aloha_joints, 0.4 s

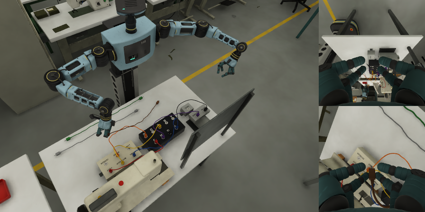R joints 85 90 -95 124 67 -87 -95, 386 -431 222, 10 -29 -95, -64 72 -29, 20, tips 19 -19 109, 19 18 108, -19 14 130, -19 -13 129. L joints 80 68 -83 52 -63 95 -17, 480 486 254, 0 -50 -87, 100 -1 1, 24, tips 19 20 109, 19 -20 109, -19 -21 131, -19 21 131. Torso joints 796. Base. Camera 954 -541 1306, -41 38 -83, 61 79 6
[1.400, 1.195, -1.443, 0.900, -1.099, 1.659, -0.304, 0.21, 0.019, 0.020, 0.109, 0.019, -0.020, 0.109, -0.019, -0.021, 0.131, -0.019, 0.021, 0.131, 1.478, 1.577, -1.653, 2.160, 1.170, -1.514, -1.658, 0.18, 0.019, -0.019, 0.109, 0.019, 0.018, 0.108, -0.019, 0.014, 0.130, -0.019, -0.013, 0.129, 0.796, 0.000, 0.000, 0.000]

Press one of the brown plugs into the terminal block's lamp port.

[1.400, 1.195, -1.443, 0.901, -1.099, 1.659, -0.303, 0.21, 0.019, 0.020, 0.109, 0.019, -0.020, 0.109, -0.019, -0.021, 0.130, -0.019, 0.022, 0.130, 1.482, 1.565, -1.627, 2.125, 1.249, -1.337, -1.478, 0.19, 0.019, -0.019, 0.109, 0.019, 0.018, 0.109, -0.019, -0.002, 0.123, -0.019, 0.002, 0.122, 0.796, 0.000, 0.000, 0.000]
